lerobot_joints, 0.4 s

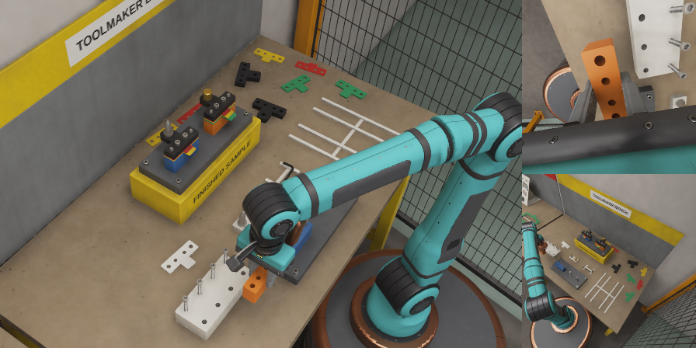R joints -50 -12 107 0 84 149, 365 370 152, 0 1 -100, 99 -15 0, 31. Camera 147 1043 1292, 22 -62 -76, -91 -41 7
{"j1.pos": -50.5, "j2.pos": -11.5, "j3.pos": 106.7, "j4.pos": 0.2, "j5.pos": 84.3, "j6.pos": 149.3, "grip.pos": 28}

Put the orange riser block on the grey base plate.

{"j1.pos": -42.4, "j2.pos": -19.6, "j3.pos": 113.1, "j4.pos": 0.0, "j5.pos": 86.3, "j6.pos": 141.3, "grip.pos": 0}
